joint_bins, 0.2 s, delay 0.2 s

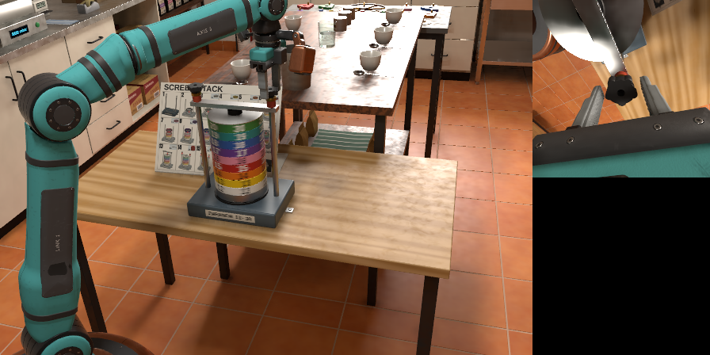R joints 7 9 74 0 97 65, 733 -78 370, 0 0 -100, 95 31 0, 54. Base. Camera -164 -1085 876, 57 66 -49, 74 -67 -6

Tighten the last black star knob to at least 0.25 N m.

128 127 128 129 128 43 126 128 128 128
